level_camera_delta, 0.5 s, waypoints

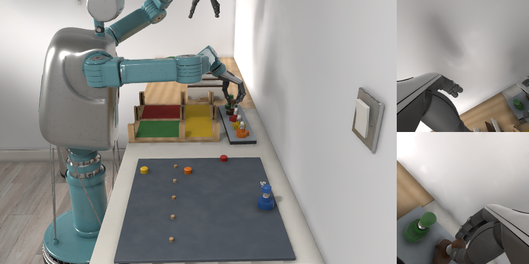R 148 569 1607, 4 100 -4, 100 -4 6, 17, tips 15 31 124, 21 62 125, 5 63 125. L 23 238 1756, 0 100 0, -97 0 -25, 96, tips 15 12 123, 21 -106 124, 4 -106 125. Base. Camera 652, 0 41 91, 100 0 0

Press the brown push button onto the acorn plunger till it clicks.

R500505500500500500484t501510498i499494498m500496499 L500500500 B500500500
